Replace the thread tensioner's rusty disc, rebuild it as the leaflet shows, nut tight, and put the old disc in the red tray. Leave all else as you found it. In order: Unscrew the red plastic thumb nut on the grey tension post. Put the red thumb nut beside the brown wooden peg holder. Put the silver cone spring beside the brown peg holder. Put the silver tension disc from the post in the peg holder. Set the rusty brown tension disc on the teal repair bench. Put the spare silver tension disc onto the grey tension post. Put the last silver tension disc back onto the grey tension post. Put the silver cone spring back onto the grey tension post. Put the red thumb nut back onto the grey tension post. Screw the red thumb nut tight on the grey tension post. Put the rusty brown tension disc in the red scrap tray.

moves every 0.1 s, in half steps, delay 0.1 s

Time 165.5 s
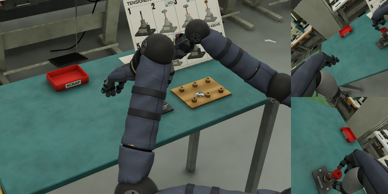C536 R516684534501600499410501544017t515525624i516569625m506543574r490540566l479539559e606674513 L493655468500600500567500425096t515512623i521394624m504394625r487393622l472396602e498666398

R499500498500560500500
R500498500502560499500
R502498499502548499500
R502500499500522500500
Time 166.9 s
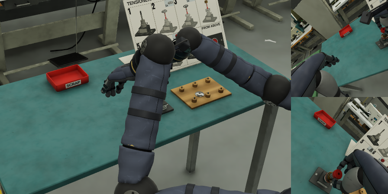C536 R516684534500600499443501582012t515528625i516566626m506543574r490540566l479539559e601672508 L493655468500600500567500425096t515512623i521394624m504394625r487393622l472396602e498666398

Rt500505498i500494498m500500499r500500499
Rt501510497i501489497m500500497r500500497l500500497
Rt501513496i502487496l501500497
Rt501512497m500500497r500500497
Rt501512497m500500497r500500497l501501498
Ri501488496m500500497l500500498
Rm500500497r500500497l500500498
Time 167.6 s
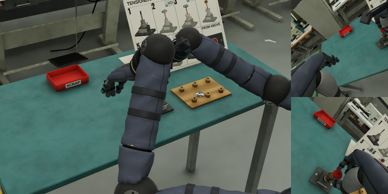C536 R515684534500600499443501582011t516529624i516564625m506543570r490540562l479540556e601672508 L493655468500600500567500425096t515512623i521394624m504394625r487393622l472396602e498666398

Rm500500497r500500497l500500498
hold
Rm500500497r500501498l500501498
hold
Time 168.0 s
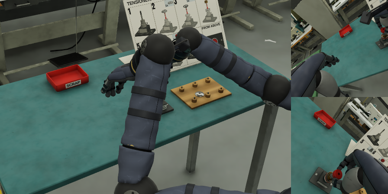C536 R515684534500600499443501582011t516528624i515564625m506543566r490540558l479540553e601672508 L493655468500600500567500425096t515512623i521394624m504394625r487393622l472396602e498666398

hold
R500498500500486500500m500501499r499501499l500501499
R500498500500462500500
R502498499500444500500
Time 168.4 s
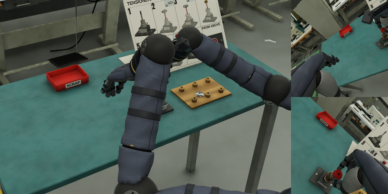C536 R515684534501600499437501577011t516528624i515564625m506544564r490541557l478541552e601673508 L493655468500600500567500425096t515512623i521394624m504394625r487393622l472396602e498666398

R502498499500438500500i502488497m500501499r500501499
R500498500498438501500
R500498500498440501500
R502498499498440501500
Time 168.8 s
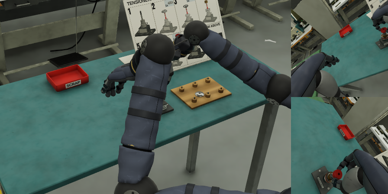C536 R515684534501600499409501541011t516528624i516564625m506545562r490542556l478542551e605674512 L493655468500600500566500425096t515512623i521394624m504394625r487393622l472396602e498666398

R502498499500440500500
R500498500500440500500
R500498500498452501500
R502498499500476503500
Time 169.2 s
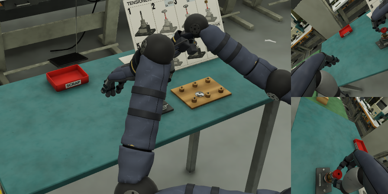C536 R515684534501600499400501498011t516528624i516564625m506545562r490542556l478542551e605671513 L493655468500600500567500425096t515512623i521394624m504394625r487393622l472396602e498666398

hold
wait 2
R502498499500500500500
hold
R500496500t499510498i501489497r500501499
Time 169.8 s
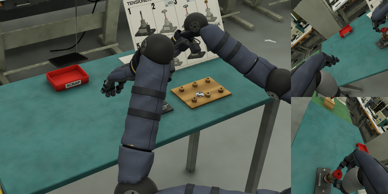C536 R515684534500600499400500492011t516529624i516564625m506545562r490542556l478542551e605670512 L493655468500600500567500425096t515512623i521394624m504394625r487393622l472396602e498666398

Rt499511497
R502496499t500512497i502488496
R502494499
hold
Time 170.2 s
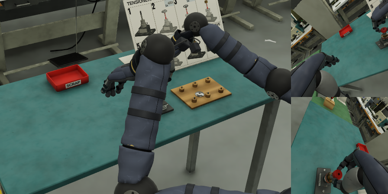C536 R515684534500600499400500492012t515528624i515564625m506545562r490543556l478542551e605669512 L493655468500600500567500425096t515512623i521394624m504394625r487393622l472396602e498666398

R502498499
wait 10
R500498500
hold
hold
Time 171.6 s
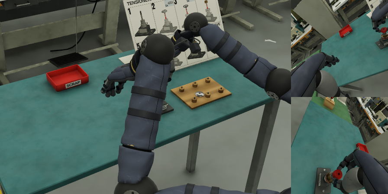C536 R515684534500600499400500492011t515529624i516564625m506545562r490543556l478542551e605669512 L493655468500600500567500425096t515512623i521394624m504394625r487393622l472396602e498666398

hold
R502500499
hold
hold
Rt501508498i501492498
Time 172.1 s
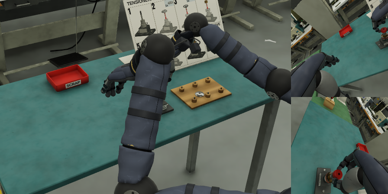C536 R516684534500600499400500492013t515528624i515566626m506545562r490543556l478542551e605670512 L493655468500600500567500425096t515512623i521394624m504394625r487393622l472396602e498666398

Rt500502500i500498500
Rt500499500i500501500
Rt500498500i500502500
Rt500497500i500502500
Rt500498500
Rm500499502r500499502l500499501
Rt500499500m500499507r500498504l501498503
Ri500501500m500498507r500497504l501498505
Rm500499506r500499505
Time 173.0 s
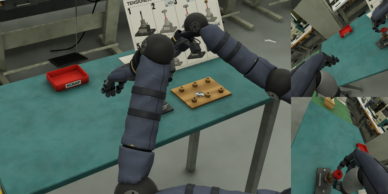C536 R516684533500600499400500492016t515525624i515568626m506544565r490542558l478540552e605670512 L493655468500600500567500425096t515512623i521394624m504394625r487393622l472396602e498666398

Rm500501504
Rm500501504r500500502l500500502
Rm500500502r500500502
Rm500500502r500500502l500500502
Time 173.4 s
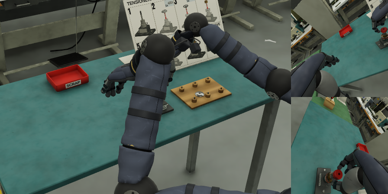C536 R516684533500600499400500492017t515525624i515569626m506544572r490540562l479539557e605670512 L493655468500600500567500425096t515512623i521394624m504394625r487393622l472396602e498666398

Rr500500502l500500502
R500498500r500500502
Rr500500502
R500498500
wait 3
R500500500500518500500
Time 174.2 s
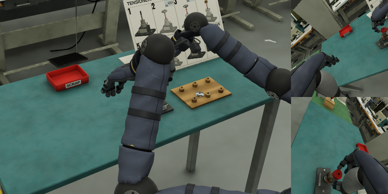C536 R516684534500600499400500492017t515525624i515569626m506544574r490540566l478539559e605669512 L493655468500600500567500425096t515512623i521394624m504394625r487393622l472396602e498666398

R500500500500544500500
R503500500500558500500
R502500499500560500500
R500500500502560499500
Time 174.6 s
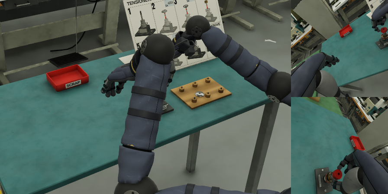C536 R516684534500600499402500519017t515525624i515569626m506544574r490540566l478539559e606673513 L493655468500600500567500425096t515512623i521394624m504394625r487393622l472396602e498666398

R500500500502562499500
R499498498500562500500
R499500498500560500500
R500498500500560500500
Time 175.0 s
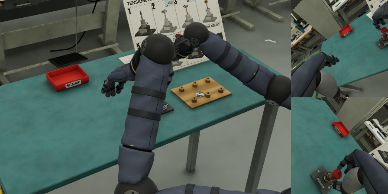C536 R516684534500600499421500561017t515525624i515569626m506544574r490540566l478539559e604675511 L493655468500600500567500425096t515512623i521394624m504394625r487393622l472396602e498666398

R500500500502542499500
R500500500502518499500
hold
hold
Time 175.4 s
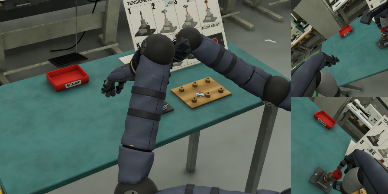C536 R515684534500600500443500582017t515525624i515569626m506544574r490540566l478539559e601673507 L493655468500600500567500425096t515512623i521394624m504394625r487393622l472396602e498666398

hold
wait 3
Rt500505500i500495500
hold
Rt500505500i500494500
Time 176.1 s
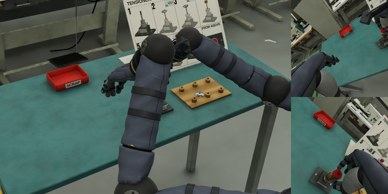C536 R516684534500600500443500582015t515526624i515568626m506544574r490540566l478539559e601673507 L493655468500600500567500425096t515512623i521394624m504394625r487393622l472396602e498666398

Rt500502499i500497499
Rt501506498i501493498m500500499r500500499
Rt501511497i502488496m500500497r500500497l501500497
Rt501513497i502487496
Rm500500497r500500497
Rm500500497r500500497l501500498
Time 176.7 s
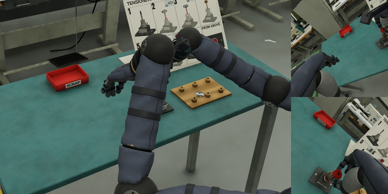C536 R516684534500600500443500582011t515528624i516564625m506544571r490540564l479539557e601673507 L493655468500600500567500425096t515512623i521394624m504394625r487393622l472396602e498666398

Rm500500497r500500497l500500498
Rm500500497r500500497l500500498
Rm500500497r500500497l500500498
hold
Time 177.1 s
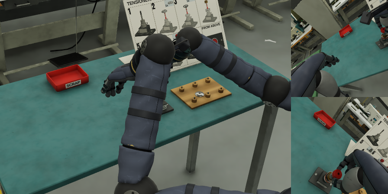C536 R516684534500600500443500582011t515529624i516564625m506544568r490540560l479539554e601673507 L493655468500600500567500425096t515512623i521394624m504394625r487393622l472396602e498666398

Rm500500497r500501498l500501498
hold
hold
R502498499500492500500m500501498r499501499l500501499
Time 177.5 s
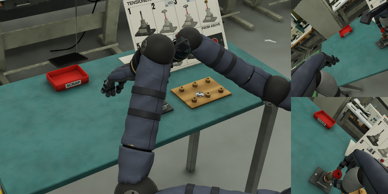C536 R516684534500600500443500582011t515529624i516564625m507544564r491541558l479540552e601673507 L493655468500600500567500425096t515512623i521394624m504394625r487393622l472396602e498666398

R502498499500468500500
R500500500498448501500
R500498500498440501500r500501499
R502498499500438500500
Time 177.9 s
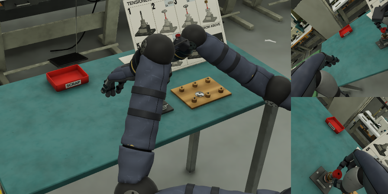C536 R516684534500600499423501564011t515529624i516565625m507545562r490542557l478541551e603674510 L493655468500600500566500425096t515512623i521394624m504394625r487393622l472396602e498666398

R502500499500440500500
R500500500498440501500
R500498500498438501500
R500498500500438500500
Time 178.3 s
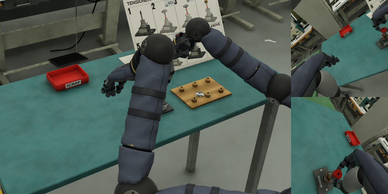C536 R516684534500600499403501522011t515529624i516565625m507545562r490542556l478541551e606674512 L493655468500600500567500425096t515512623i521394624m504394625r487393622l472396602e498666398

R502500499500448500500
R502498499498470501500
hold
hold
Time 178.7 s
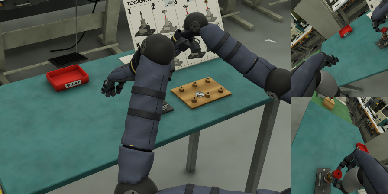C536 R516684534500600499400500491011t515529624i516565625m507545562r490542556l478541551e605670512 L493655468500600500567500425096t515512623i521394624m504394625r487393622l472396602e498666398

R502498499500500500500
hold
hold
R500496500
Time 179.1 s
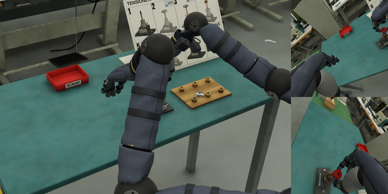C536 R516684534500600499400500491011t515529624i516565625m507545562r490542556l478541551e605669512 L493655468500600500567500425096t515512623i521394624m504394625r487393622l472396602e498666398

hold
R502494499
hold
R500500500
hold
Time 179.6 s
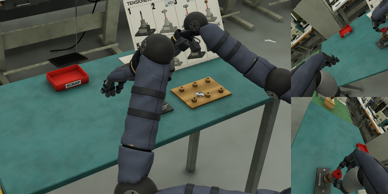C536 R516684534501600499400500491011t515529624i516565625m507545562r490542556l478541551e605669512 L493655468500600500567500425096t515512623i521394624m504394625r487393622l472396602e498666398

R502498499
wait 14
Rt501508498i501492498
Rt500502500i500498500
Rt500499500i500501500
Rt500498500i500502500
R500500500t500497500i500503500
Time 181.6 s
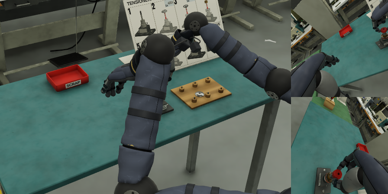C536 R516683534500600499400500491013t515527625i515566626m507545562r490542556l478541551e605669512 L493655468500600500567500425096t515512623i521394624m504394625r487393622l472396602e498666398

Ri500502500
Rt500498500i500501500m500499502r500499502l500499502
Rm500499507r500499504l500499503
Rm500498507
Rm500499507r500499506l501499505
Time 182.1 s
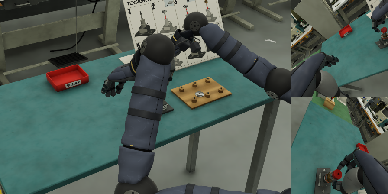C536 R516683534500600499400500491017t515525624i515569626m507544567r490541559l478540553e605669512 L493655468500600500567500425096t515512623i521394624m504394625r487393622l472396602e498666398

Rm500500502
Rm500500502r500499505l501499504
Rm500500502r500500502l500500502
Rr500500502
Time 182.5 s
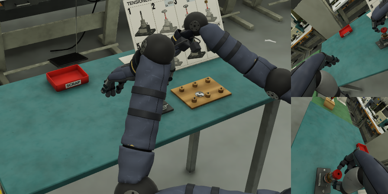C536 R516683534500600499400500491016t515525624i516569626m507543571r490540565l479539558e605669512 L493655468500600500567500425096t515512623i521394624m504394625r487393622l472396602e498666398

R500500500500508500500m500500502l500500501
R502500499500530500500m500501502
R503500500500552500500
R502500499500560500500
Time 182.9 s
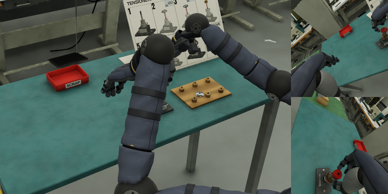C536 R516684534500600499400500507016t515525624i516569626m507543574r490540566l479539560e605671512 L493655468500600500567500425096t515512623i521394624m504394625r487393622l472396602e498666398

R499500498500560500500
R499500498502560499500
R499498498502562499500
R499498498500562500500
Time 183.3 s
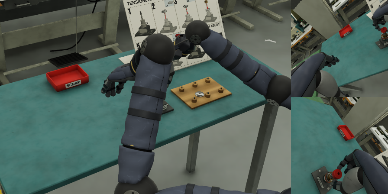C536 R516684534500600499414500551017t515525624i516569626m507544574r490540566l479539560e606675512 L493655468500600500567500425096t515512623i521394624m504394625r487393622l472396602e498666398

R500500500500560500500
R500500500502552499500
R500500500502530499500
hold
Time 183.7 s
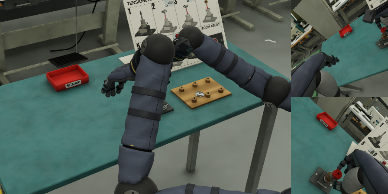C536 R515683534500600500441500581017t515525624i516569626m507544574r490540566l479539560e601674508 L493655468500600500567500425096t515512623i521394624m504394625r487393622l472396602e498666398

hold
hold
hold
hold
hold
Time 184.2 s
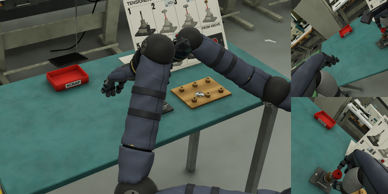C536 R516684534500600500442500582017t515525624i516569626m507544574r490540566l479539560e601673507 L493655468500600500567500425096t515512623i521394624m504394625r487393622l472396602e498666398

Rt500502500i499498500
Rt500506500i500494500
hold
Rt500505500i500494500
Rt501504499i501495499r500500499
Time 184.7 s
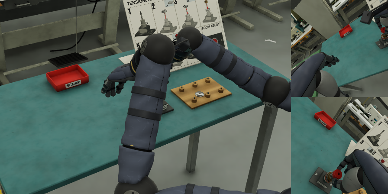C536 R516684534500600500442500582012t515528625i515566626m507544574r490540566l479539560e601673507 L493655468500600500567500425096t515512623i521394624m504394625r487393622l472396602e498666398

Rt501509498i501490497m500500497r500500497l500500498
Rt501513496i502486495l501500497
Rm500500497r500500497
Rt501515496i502485496m500500497r500500497l501501497
Rm500500497r500500497
Rm500500497r500500497l500500498
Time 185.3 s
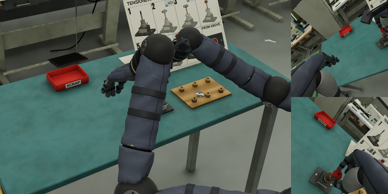C536 R515684534500600500442500582011t515529624i515564626m507544571r490540562l479539556e601673507 L493655468500600500567500425096t515512623i521394624m504394625r487393622l472396602e498666398

Rm500500497r500500497l500500498
hold
Rm500500497r500501498l500501498
hold
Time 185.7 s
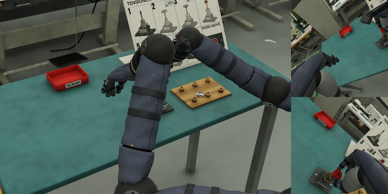C536 R515684534500600500442500582010t515529625i515564626m507544567r490540559l479540553e601673507 L493655468500600500567500425096t515512623i521394624m504394625r487393622l472396602e498666398

Rm500500497r500501498l500501498
hold
hold
R503498500500494500500m500501499r499501499l500501499
R502498499500470500500
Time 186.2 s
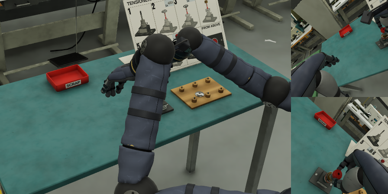C536 R515684534500600500442500582010t515529625i515564626m507544563r491541557l478541551e601673507 L493655468500600500567500425096t515512623i521394624m504394625r487393622l472396602e498666398

R500500500498448501500
R502500499498440501500
R503498500500440500500
R500500500500438500500
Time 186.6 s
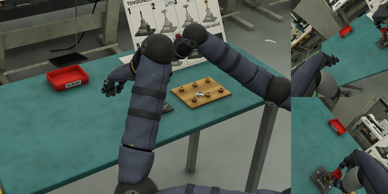C536 R516684534500600499419500559011t515529625i515565626m507545563r490542556l478542551e604675510 L493655468500600500566500425096t515512623i521394624m504394625r487393622l472396602e498666398

R500500500498438501500
R501498502498440501500
R500500500500440500500
R502500499500446500500
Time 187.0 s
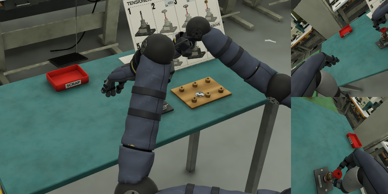C536 R516684534500600499401500516011t515529625i515565626m507545563r490542556l478542550e606673512 L493655468500600500567500425096t515512623i521394624m504394625r487393622l472396602e498666398

R502498499500470500500
hold
hold
R502500499500500500500
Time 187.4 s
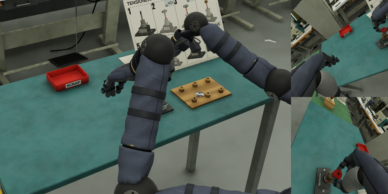C536 R516684534500600499400500492011t515529625i515565626m507545563r490542556l478542550e605670512 L493655468500600500567500425096t515512623i521394624m504394625r487393622l472396602e498666398

R500498500
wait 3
R502496499
hold
R500500500
hold
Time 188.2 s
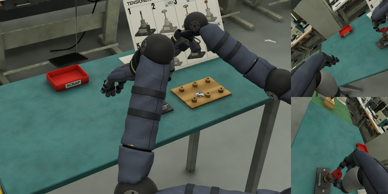C536 R516683534500600499400500492011t515529625i515565626m507545563r490542556l478542550e605670512 L493655468500600500567500425096t515512623i521394624m504394625r487393622l472396602e498666398

R502498499
hold
hold
Rt500514496r500501500
